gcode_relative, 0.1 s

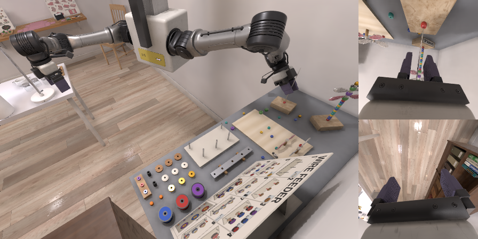R 559 -81 1087, 0 0 -100, 0 100 0, 94. L -123 714 915, 24 70 -68, -95 33 0, 29. Base. Camera 693 727 1450, -50 -48 -72, -61 79 -10

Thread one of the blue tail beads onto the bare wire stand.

T2 G91 G1 X-0.5 Y-0.9 Z-0.4 A0.0 B0.0 C0.0 S28.8
